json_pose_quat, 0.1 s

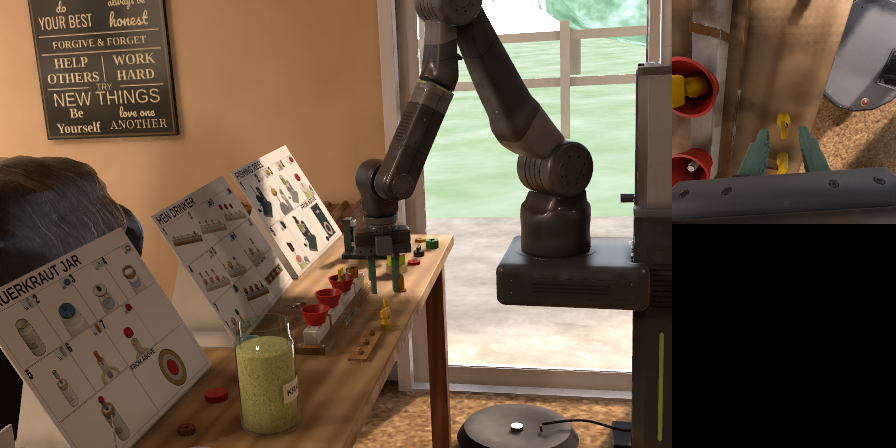R 381 220 868, 0 0 -100, -93 -37 0, 33. Base. Camera -114 1857 1409, 33 -92 -23, -94 -32 -7
{"arm": {"position": [0.381, 0.220, 0.868], "rotation": [0.001, 0.828, -0.561, 0.002], "gripper": 0.033}, "base": [0.000, 0.000, 0.000]}

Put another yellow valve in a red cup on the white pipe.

{"arm": {"position": [0.381, 0.221, 0.851], "rotation": [0.001, 0.812, -0.584, 0.002]}}
